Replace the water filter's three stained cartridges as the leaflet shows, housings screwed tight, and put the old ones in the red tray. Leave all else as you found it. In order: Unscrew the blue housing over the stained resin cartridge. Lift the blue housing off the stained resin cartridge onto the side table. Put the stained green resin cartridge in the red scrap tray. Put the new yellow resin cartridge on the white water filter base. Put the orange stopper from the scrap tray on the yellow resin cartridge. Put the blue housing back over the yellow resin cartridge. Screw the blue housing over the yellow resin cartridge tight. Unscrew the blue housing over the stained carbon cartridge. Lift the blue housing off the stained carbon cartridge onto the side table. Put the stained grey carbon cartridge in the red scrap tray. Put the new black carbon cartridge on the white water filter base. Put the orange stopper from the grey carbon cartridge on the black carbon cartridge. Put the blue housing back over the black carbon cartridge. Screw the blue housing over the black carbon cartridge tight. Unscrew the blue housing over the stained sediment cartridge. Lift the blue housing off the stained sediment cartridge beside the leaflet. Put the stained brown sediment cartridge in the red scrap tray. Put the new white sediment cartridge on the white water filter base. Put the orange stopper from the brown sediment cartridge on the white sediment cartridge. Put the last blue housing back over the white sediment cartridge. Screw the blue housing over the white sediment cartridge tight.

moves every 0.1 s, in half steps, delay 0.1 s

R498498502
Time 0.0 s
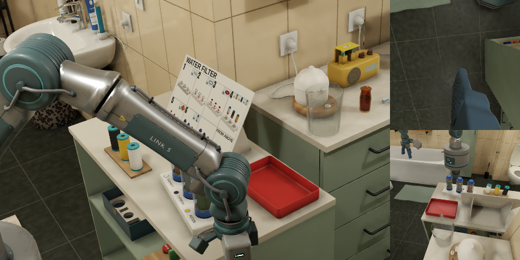C530 R495710454500600500486500599090e417592470

E491500
E469500
E436500
E401500
E372500
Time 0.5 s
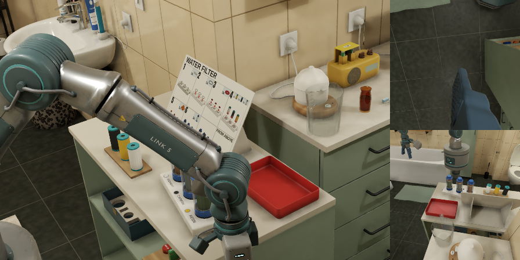C530 R495710454500600500486500599090e417592470

E354500
E349500
E357500
E378500
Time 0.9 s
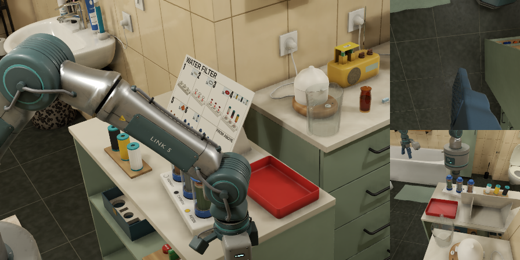C530 R495710454500600500487500599090e417592470

R498496502 E410500
hold
hold
hold
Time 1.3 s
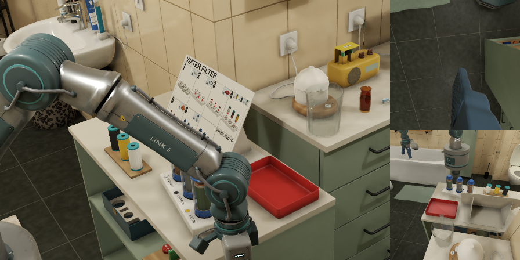C530 R495710454500600500487500599090e417592470

hold
hold
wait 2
B501502500
B505509500
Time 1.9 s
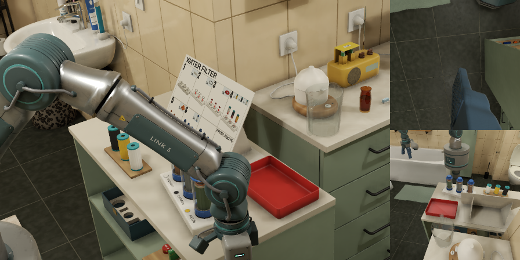C530 R495710454500600500486500599090e417592470

B511522500
B518536500
B523547500
B526553500
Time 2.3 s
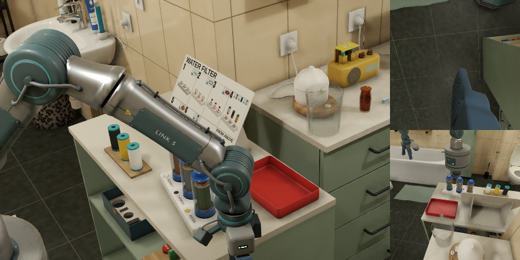C530 R498710465500600500486500599090e422592484

B527555500
B526552500
B523545500
B517535501
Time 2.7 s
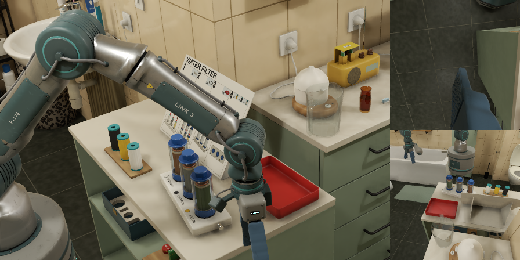C530 R506710488500600500486500599090e429592506

B510521501
hold
hold
hold
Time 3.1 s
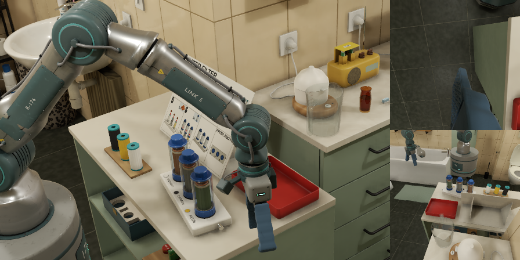C530 R508710496500600500486500599090e431592512

hold
hold
hold
hold
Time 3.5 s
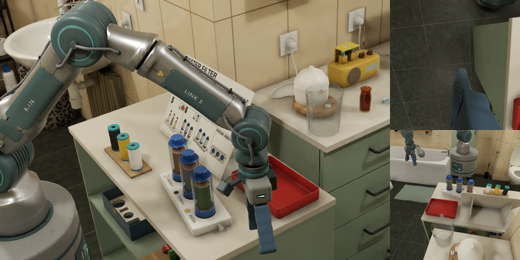C530 R509710495500600500486500599090e431592511

E501501
E516515
E544541
E577571
E601592
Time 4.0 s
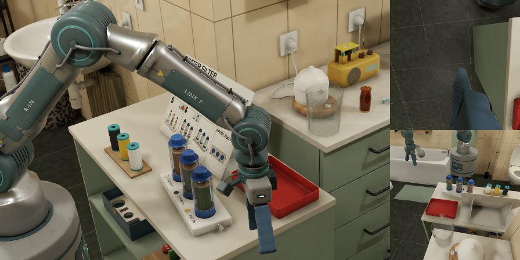C530 R509710495500600500486500599090e431592511

E605595
E587579
E555549
hold
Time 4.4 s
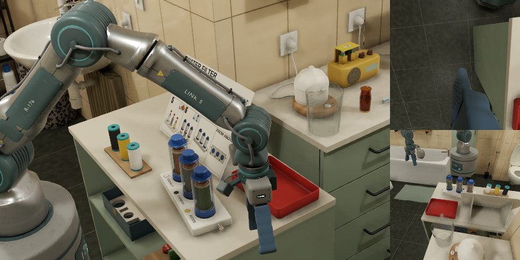C530 R509710495500600500486500599090e431592511

hold
hold
hold
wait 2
R486496530500520500464
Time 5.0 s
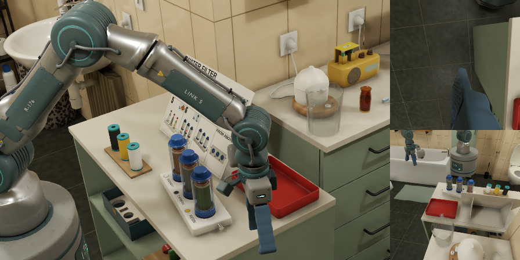C530 R508710495500600500486500599090e431592511

R476494559500544500500
R464492589500572500500
R461494600500592498500
R459494605500606500500
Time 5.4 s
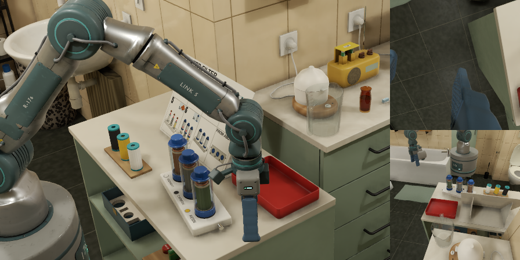C530 R504710508500600500523500597054e426588519

R461492604500610500500
R462496599500612500500
R463500595500612500500
R463502593502612501500
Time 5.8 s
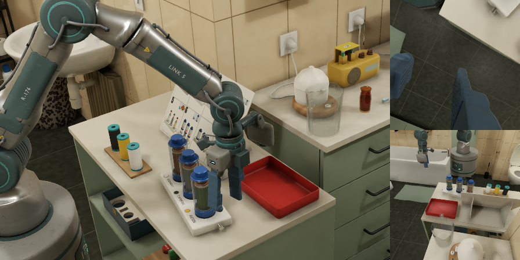C530 R496709528500600499585500553054e422584528

R464500594503612499500
R459498597501612498500
R457498599500610500500
R457500601502606500500
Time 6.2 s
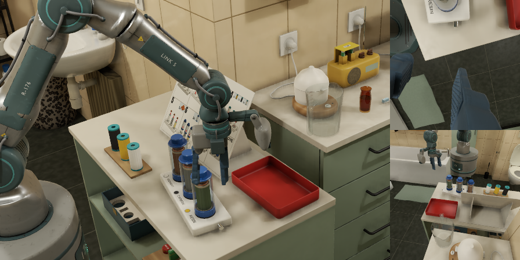C530 R488710548500600499597500477054e417582537

R461502596502600499500
R467510576502578499500
R476518553501554502500
R488516524501528501500
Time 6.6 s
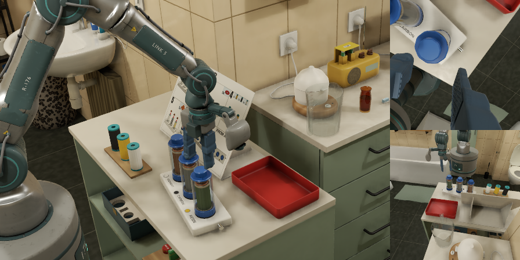C530 R481711566501600499565499424054e415582544

R497506507502510501500
hold
hold
hold
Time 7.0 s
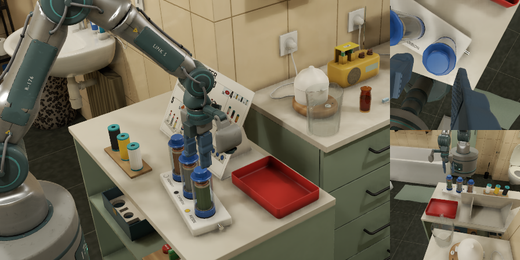C530 R481713568500600500559500419054e416582545

hold
R497496498
hold
R497496498
hold
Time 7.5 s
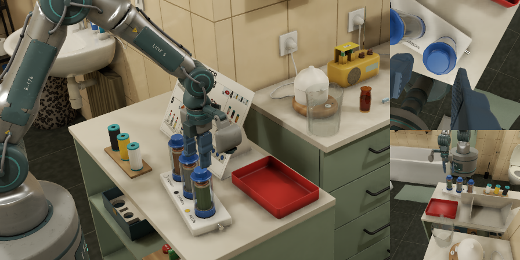C530 R480713568500600500559500419054e416582544

hold
R498516506
R497534510
R496544512
R497538508
R494528505501498498500
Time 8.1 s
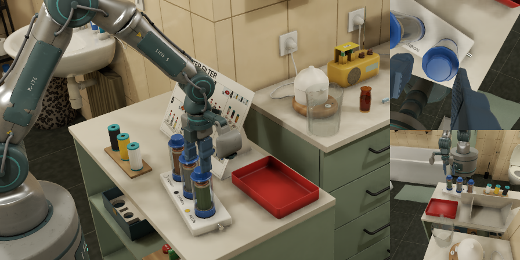C530 R480720570499600500559500419054e420586547

R495516504
R496506502
R497500500500500500500
R497500500500500500460
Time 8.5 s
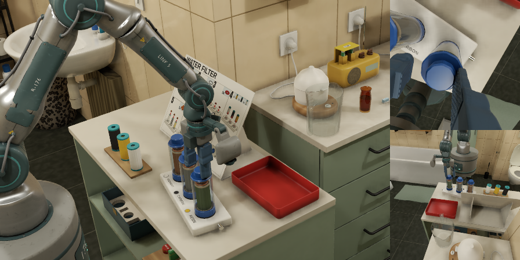C530 R480723571500600500560500420054e421587548

R497498500500500500460
R497498500500500500460
R497498500500500500460
R497498500500500500490
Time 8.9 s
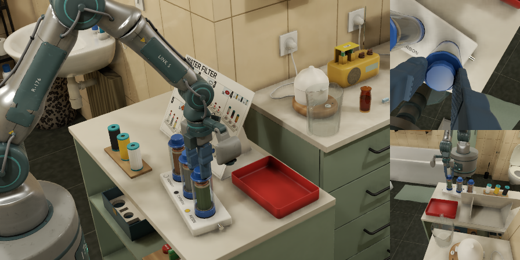C530 R480723571500600500560500420037e421587548

R498498499500500500490
R498498499500500500490
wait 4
R502498504500464500500
R506496509500426500500
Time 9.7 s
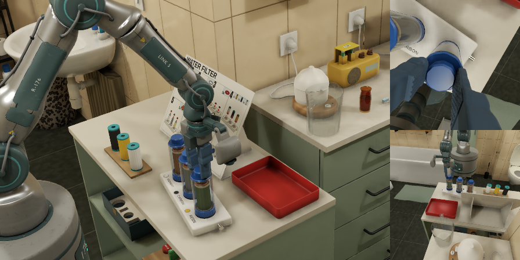C530 R480723571500600500561500421036e421587548

R507496514500396500500
R504496517500386500500
R500496518503380501500
R495494518502378501500
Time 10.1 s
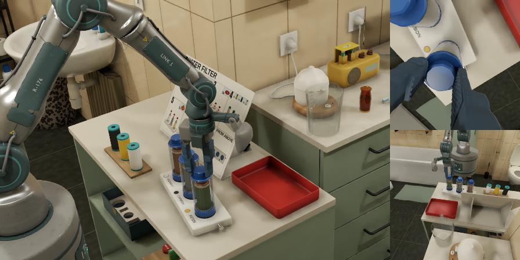C530 R481723574500600499599500483037e422588550

R491494517502378502500
R488494514502378500500
R485494511502378501500
R484492509500376500500
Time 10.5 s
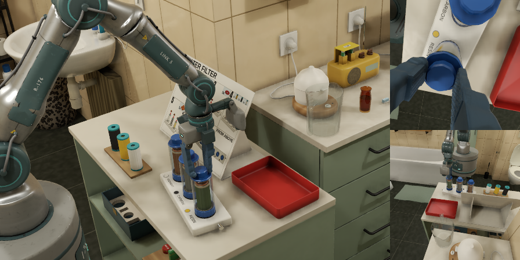C530 R480723577500600500577500564037e421587551

R481492507500378500500
R481492504499378503500
R481492500499378503500
R481492496498376502500
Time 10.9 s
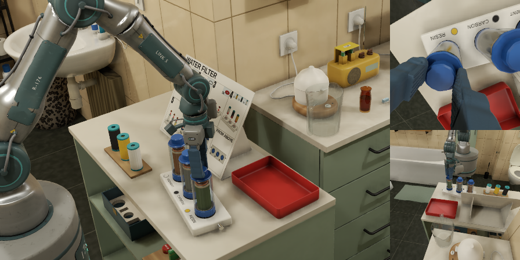C530 R477723579500600500500500600037e419586552

R483492492500376500500
R486492491500378500500
R488492488498378499500
R494492486499376499500
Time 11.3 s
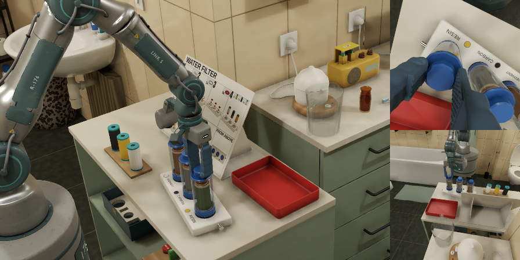C530 R473723577500600501424500565037e418585551

R498492482499376498500
R502492482499376498500
R503492481500376498500
R507490482498378498500
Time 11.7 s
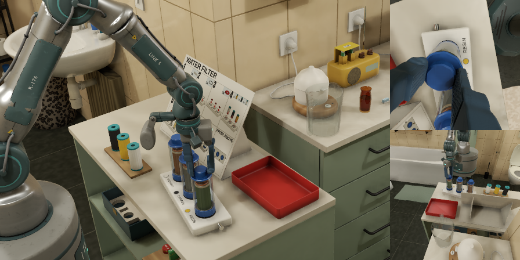C530 R472723573499600501401499483036e418584549

R511490484499378498500
R514490487499376497500
R516490490500376497500
R518490494500382497500
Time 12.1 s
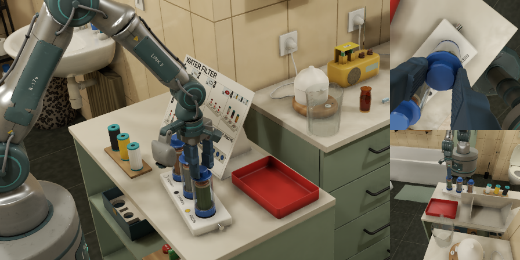C530 R475723570499600500450499414036e419585548

R514492498501400497500
R512492499502424498500
R506492502502456498500
hold
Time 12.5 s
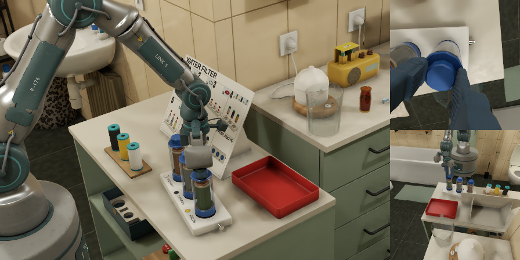C530 R478723570499600499512499401037e420586548

hold
hold
R500492500502500498514
R498492500502500498511
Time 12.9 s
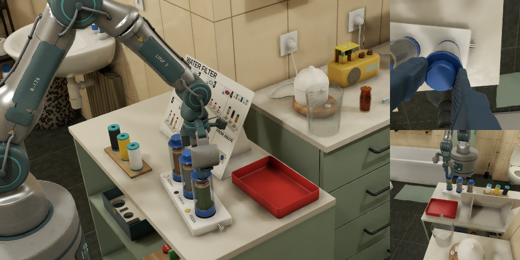C530 R478723570500600499515499401037e420586548

hold
hold
R496498499500522500500
R488498496500556500500
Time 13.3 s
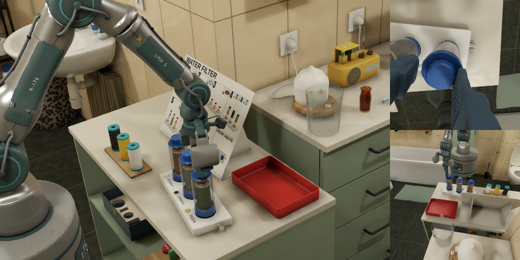C530 R478722570500600500511500401048e419585547

R482498498500590500500
R476498500500612500500
R477498506500622502500
R479498513501624502500
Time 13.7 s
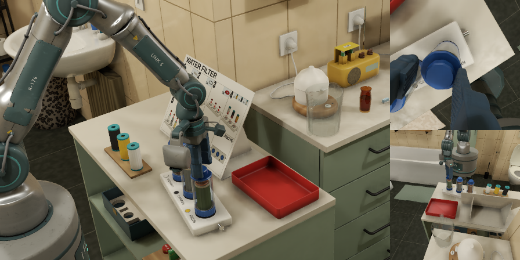C530 R474722570500600500442500418048e418584547

R483498517500624500500
R487498521500624500500
R493496521500624500500
R499496523502626501500
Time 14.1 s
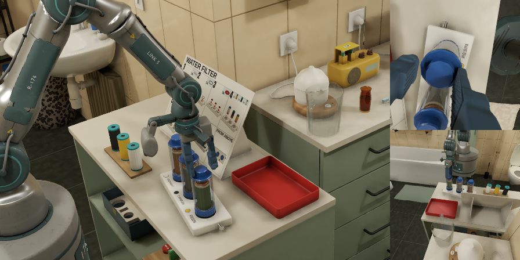C530 R472722574500600499400500493048e416584550

R502498522502626500500
R507498519502624500500
R511498517500624500500
R516498513500624500500
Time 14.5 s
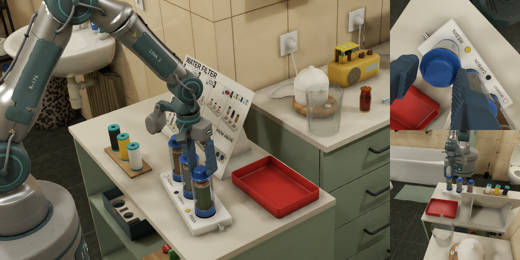C530 R473722579500600500431500573048e418585552

R519498509501624499500
R520498505501624498500
R521498499500624500500
R521498494500624500500
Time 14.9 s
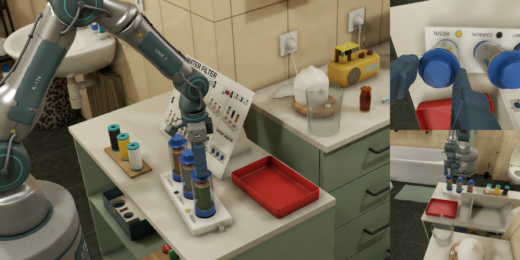C530 R478722580499600499513501599048e420587553

R521498489502626498500
R515498484501626497500
R509498480500612500500
R501498482500590500500
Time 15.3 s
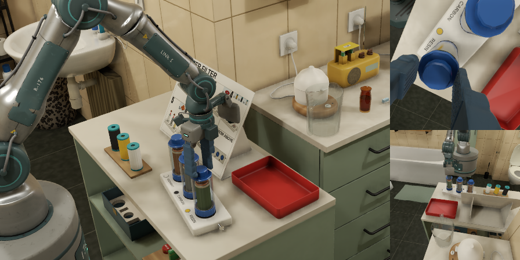C530 R481722578499600500584500555048e422588551

R499496487498560499460
R497496492499528497460
R497496497500506500460
R499498497500500500500
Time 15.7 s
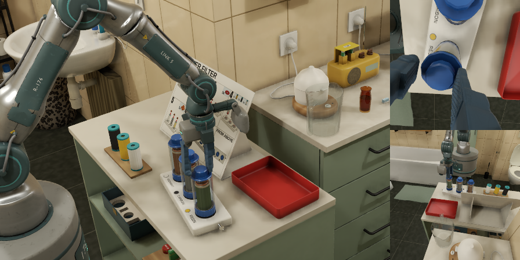C530 R481722576500600500595500530037e422588550

R498498499500500500463
hold
R497498501500480500500
R494498505500444500500
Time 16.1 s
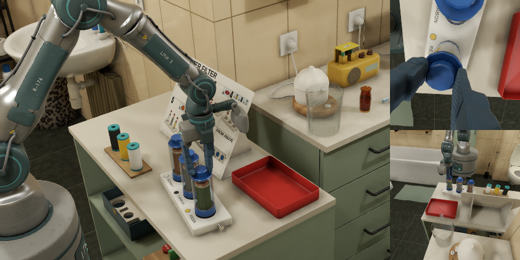C530 R481722576500600500594500534036e421588551

R490496509500410500500
R487496509500388500500
R482496507500378500500
R481496506500376500500
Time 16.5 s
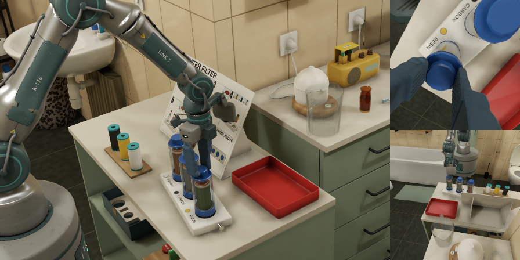C530 R479722578500600500557500582036e421587551

R480496501501376502500
R479496498501376502500
R480496493500376502500
R483496491500376500500
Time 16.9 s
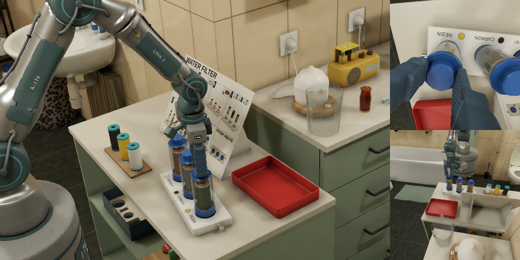C530 R475722578500600500462500593036e418585551

R486496488500374500500
R489496485499374502500
R492496483497376500500
R495496482497376499500
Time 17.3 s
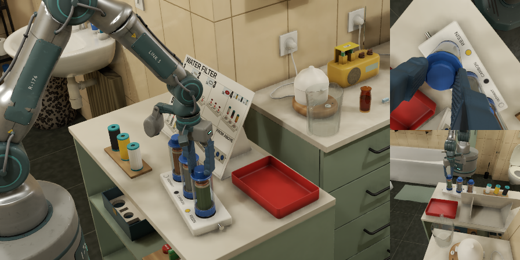C530 R472722575500600500404500529036e417584550

R499496484500376500500
R505496484500374500500
R508494485498374498500
R511494487499374497500
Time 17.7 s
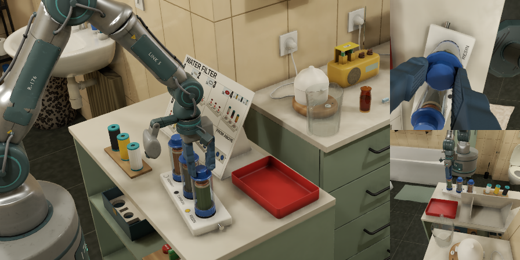C530 R473722571499600500417500445036e417584548

R513494492499376497500
R514494495501376499500
R513494499501386497500
R511494501501408497500
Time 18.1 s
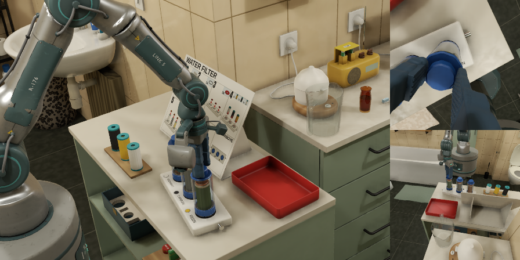C530 R477722570499600500488500401036e419585547

R504494503502440498500
R500496504500470498500
hold
hold
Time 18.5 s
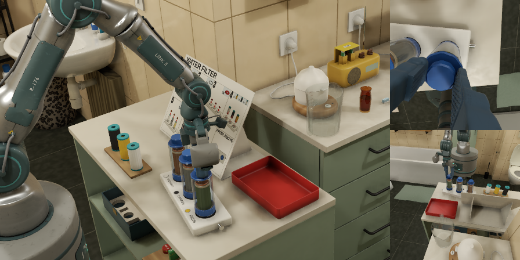C530 R478722570500600500515500401036e419585547

R495496503502500500515
R495496503502500500511
hold
R497496504500502500500
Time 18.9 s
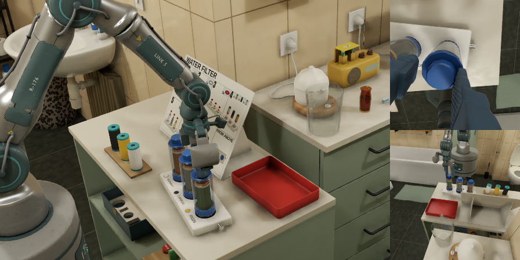C530 R478722570500600500516500401047e419585547

R495496503500508500500
R490496498500538500500
R484496496500574500500
R478496499502604500500
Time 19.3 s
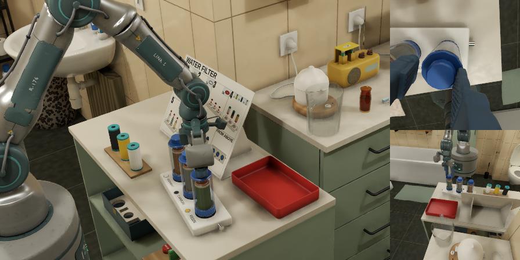C530 R476722569500600500491500400047e418584547

R476498504502620500500
R478498511500624500500
R480498518501624502500
R485500522501624501500
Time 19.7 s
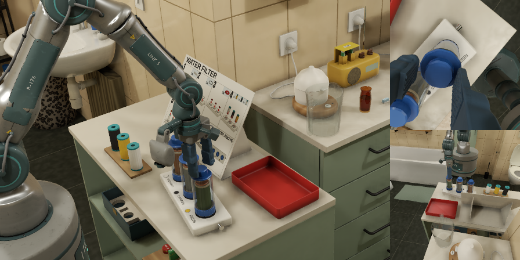C530 R472722572500600500419500441047e416583548

R490500520500626500500
R496498520500626500500
R500496520502624500500
R507496520502624500500
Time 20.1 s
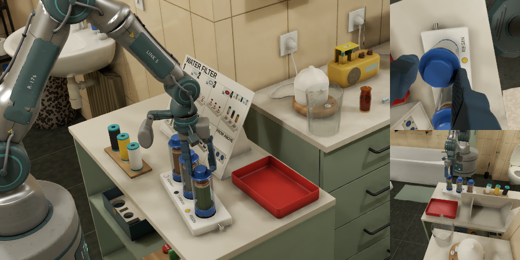C530 R471722576500600500403500526047e416584550

R512498520500624500500
R514498518500624500500
R516498513500624500500
R519496504501624498500
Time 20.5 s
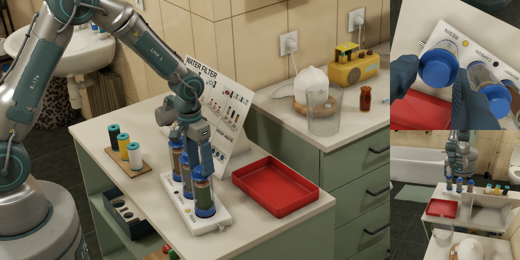C530 R475722580500600499459501591047e418586552

R521498498503626499500
R522498494502626498500
R522498492500624500500
R521496486500624500500
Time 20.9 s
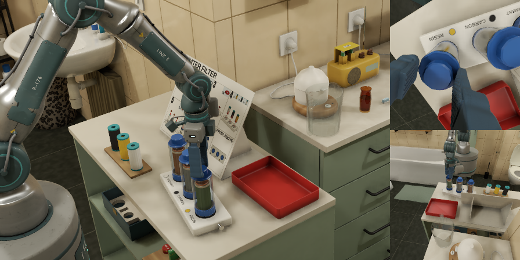C530 R479722579499600500545500589047e421587552

R516496483499620498500
R508498481500602497500
R500498484501578498460
R497498489500544500460
